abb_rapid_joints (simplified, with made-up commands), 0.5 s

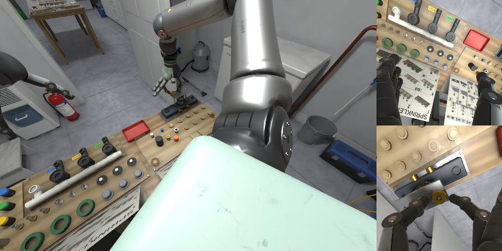R joints -36 124 14 91 -62 26 66, 492 -534 151, 0 0 -100, 68 74 0, 33, tips 0 -26 145, 23 101 131, 0 25 146, -23 99 132. L joints 133 -14 -121 57 -83 57 -118, 557 -67 363, 0 0 -100, 0 -100 0, 126, tips 0 76 145, 23 -74 147, 0 -74 147, -23 -74 147. Torso joints 729. Camera 96 -67 621, 33 -52 -79, -84 -54 0
T_ROB_R: MoveAbsJ [-36.2,124.1,14.2,91.4,-62.1,26.4,65.8], v10, fine, tool0;
T_ROB_R: g_MoveTo 33.2;
T_ROB_R: Set_thumb [0.0,-26.3,145.0];
T_ROB_R: Set_index [23.0,101.1,130.6];
T_ROB_R: Set_middle [0.0,24.5,146.5];
T_ROB_R: Set_ring [-23.0,99.4,132.0];
T_ROB_L: MoveAbsJ [133.5,-13.8,-121.4,56.6,-83.0,57.4,-118.5], v10, fine, tool0;
T_ROB_L: g_MoveTo 126.1;
T_ROB_L: Set_thumb [0.0,75.8,144.9];
T_ROB_L: Set_index [23.0,-74.1,146.5];
T_ROB_L: Set_middle [0.0,-74.1,146.5];
T_ROB_L: Set_ring [-23.0,-74.1,146.5];
Set_torso [728.8];

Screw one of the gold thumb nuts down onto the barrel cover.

T_ROB_R: MoveAbsJ [-33.9,129.4,5.3,92.8,-52.7,30.4,9.5], v80, fine, tool0;
T_ROB_R: g_MoveTo 33.0;
T_ROB_R: Set_thumb [0.0,-27.2,144.9];
T_ROB_R: Set_index [23.0,102.5,129.2];
T_ROB_R: Set_middle [0.0,23.8,146.7];
T_ROB_R: Set_ring [-23.0,102.8,128.8];
T_ROB_L: MoveAbsJ [133.3,-13.7,-121.2,56.9,-82.9,57.1,-118.2], v10, fine, tool0;
Set_torso [730.1];
